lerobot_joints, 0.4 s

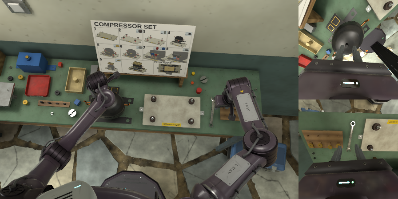R joints 82 50 -117 58 -57 12 97, 536 -454 135, 2 2 -100, -10 99 1, 41. L joints 30 3 -39 76 67 -112 95, 529 99 188, 0 0 -100, -80 -61 0, 27. Torso joints 940. Base. Camera 147 -127 1339, 32 2 -95, 6 -100 0
{"right_j1.pos": 81.8, "right_j2.pos": 50.3, "right_j3.pos": -116.9, "right_j4.pos": 58.4, "right_j5.pos": -56.5, "right_j6.pos": 12.5, "right_j7.pos": 97.3, "right_grip.pos": 38, "left_j1.pos": 29.8, "left_j2.pos": 3.1, "left_j3.pos": -38.6, "left_j4.pos": 76.4, "left_j5.pos": 67.0, "left_j6.pos": -112.0, "left_j7.pos": 95.5, "left_grip.pos": 24, "t1.pos": 940.1, "forward.pos": 0.0, "left.pos": 0.0, "turn_left.pos": 0.0}

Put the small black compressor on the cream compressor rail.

{"right_j1.pos": 83.3, "right_j2.pos": 52.5, "right_j3.pos": -116.4, "right_j4.pos": 72.2, "right_j5.pos": -52.1, "right_j6.pos": 6.8, "right_j7.pos": 93.1, "right_grip.pos": 29, "left_j1.pos": 27.6, "left_j2.pos": 1.8, "left_j3.pos": -34.8, "left_j4.pos": 77.7, "left_j5.pos": 60.9, "left_j6.pos": -109.2, "left_j7.pos": 85.6, "left_grip.pos": 24, "t1.pos": 939.9, "forward.pos": 0.0, "left.pos": 0.2, "turn_left.pos": 0.0}
